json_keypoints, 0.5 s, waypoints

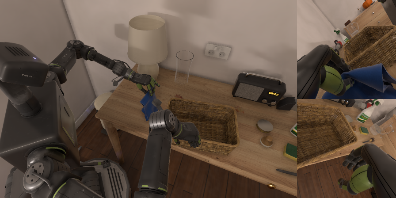R 511 -212 222, -1 -1 -100, 100 -5 -1, 30, tips 14 25 124, 21 69 125, 4 70 125, -13 70 122, -27 72 109. L 512 142 157, 38 -37 -85, -62 58 -53, 3, tips 15 -28 123, 21 -47 125, 3 -46 125, -12 -47 121, -28 -88 110. Camera 263 -506 863, 23 64 -73, 93 -36 -3
{"right": {"points": [511.6, -210.7, 342.0, 486.0, -210.5, 222.2, 535.5, -212.9, 221.9], "thumb": [14.5, 24.8, 124.2], "index": [21.0, 69.3, 125.5], "middle": [3.9, 69.6, 125.5], "ring": [-12.8, 69.9, 121.9], "little": [-27.5, 71.7, 108.7]}, "left": {"points": [465.3, 185.7, 258.9, 504.3, 148.4, 151.1, 518.7, 135.0, 163.5], "thumb": [15.1, -28.2, 123.1], "index": [20.8, -47.0, 124.5], "middle": [3.0, -45.9, 124.8], "ring": [-12.3, -46.8, 121.4], "little": [-28.0, -87.7, 109.7]}}

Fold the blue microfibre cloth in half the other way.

{"right": {"points": [511.6, -210.4, 341.7, 485.9, -210.2, 221.9, 535.6, -212.6, 221.6], "thumb": [14.6, 24.7, 124.2], "index": [20.9, 69.7, 125.5], "ring": [-12.7, 69.9, 121.9], "little": [-27.4, 71.8, 108.8]}, "left": {"points": [467.7, 176.2, 334.0, 514.5, 136.3, 230.5, 527.0, 125.9, 242.1], "thumb": [19.2, -65.1, 106.3], "index": [18.2, -25.1, 112.7], "middle": [5.4, -36.1, 118.4], "ring": [-12.3, -47.7, 121.4], "little": [-27.7, -88.7, 109.7]}}
